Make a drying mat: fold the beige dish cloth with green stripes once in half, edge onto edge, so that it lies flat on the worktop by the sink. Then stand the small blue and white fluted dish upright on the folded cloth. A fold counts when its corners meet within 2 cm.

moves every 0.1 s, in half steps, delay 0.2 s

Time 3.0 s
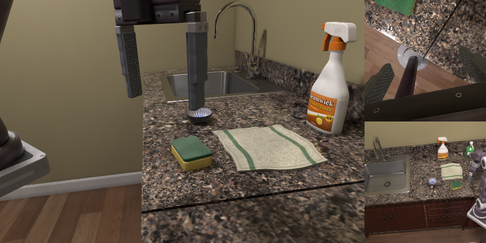C523 R490528336500600500580500440110e437428331

hold
R507502502500502500500
R517504507500504500494
R533506513500506500500
R553506520500510500494
R571510525500516500500
R583516530500520500492
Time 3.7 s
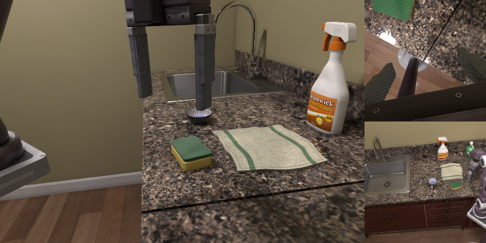C523 R494529338500600500578500437097e440429333

R592520533500522497500
R598524538500524497492
R598528538500526497500
R596534538501528499491
R590538535501528499500
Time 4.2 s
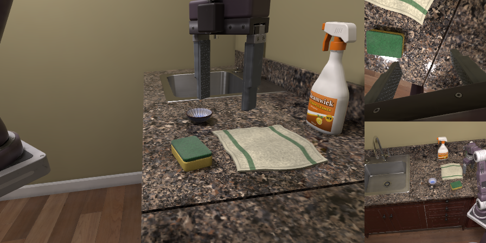C523 R517534346499600499565500424082e459438340

R585542532500530497491
R575544527500530497500
R564546520500530497493
R553548517502528496500
R539550513502528496494
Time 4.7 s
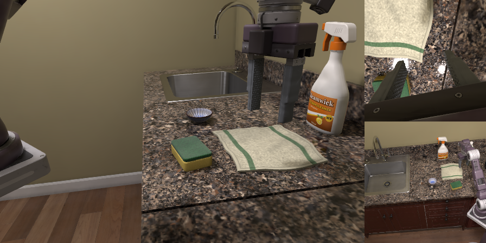C523 R537544354499600499544500410057e478454347

R529550511500526497500
R521546508500524500495
R514540506501520499500
R508534503500516497500
R504524502500512497500
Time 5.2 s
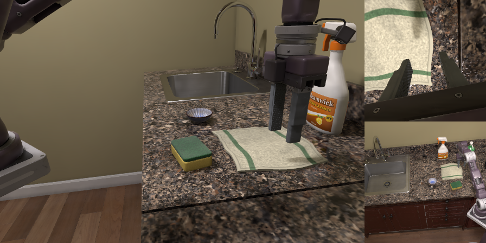C523 R546556356499600500522500402046e487467351

R501516501500508500500
hold
R500504500500502500503
hold
hold
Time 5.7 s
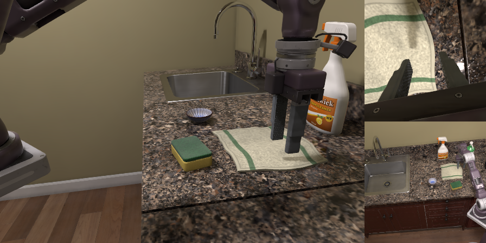C523 R546561357500600500514500401046e489471352

hold
R500500500500500500503
R500500500500500500503
R500500500500500500503
R500500500500500500496
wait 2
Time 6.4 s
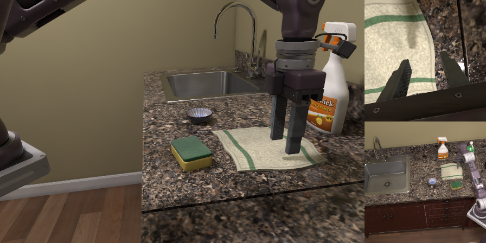C523 R546561357500600500514500401049e489471352

hold
hold
R500504503
R500510506
R500518508
R499524511
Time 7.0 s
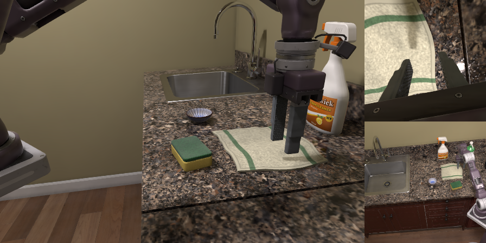C523 R546561357500600500514500401045e489471352

R498528510
R498530507
R498526504
R500518503
R500510500
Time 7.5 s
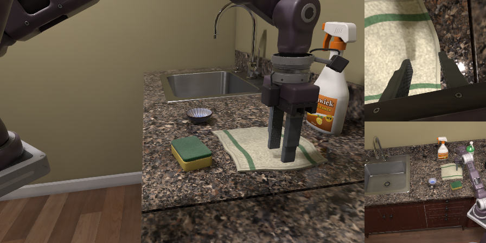C523 R546568359500600500514500401045e490474354

R500504500
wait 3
R500500500
R500502500
R500504500
R500506500
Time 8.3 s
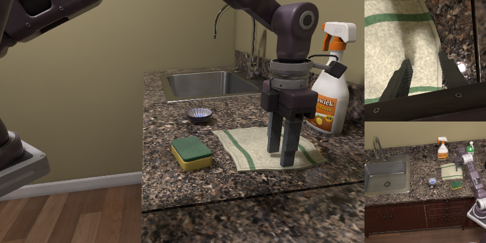C523 R546570359500600500514500401045e490475354

R500506500
R500506500
R500504500
R500504500
R500506500
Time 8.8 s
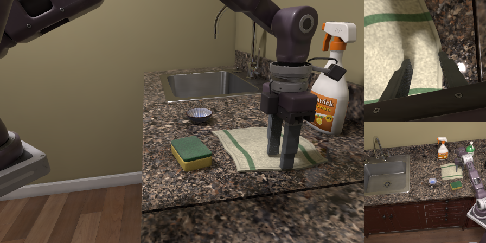C523 R546571359500600500514500401045e491476354

hold
R500504500
R500504500
R500506500
R500506500
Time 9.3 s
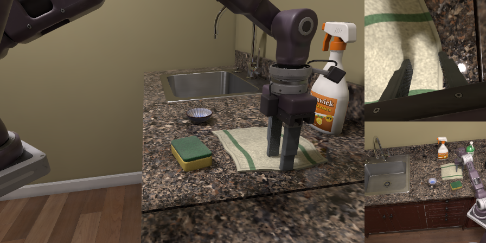C523 R546572359500600500514500401045e491477354

R500500500
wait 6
R500502500
R500504500
hold
R500506500500500500496
hold
